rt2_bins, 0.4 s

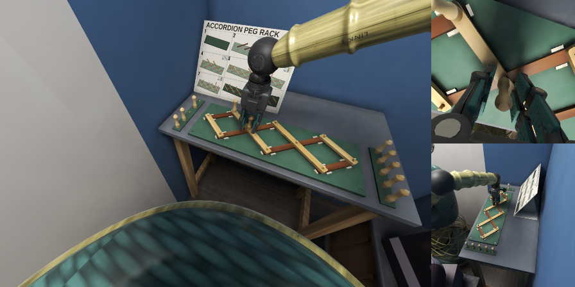R 546 126 39, 0 0 -100, 6 -100 0, 32. Base. Camera 118 36 435, 56 30 -77, 47 -88 0

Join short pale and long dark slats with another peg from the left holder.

0 129 129 161 128 128 128 182 128 128 128
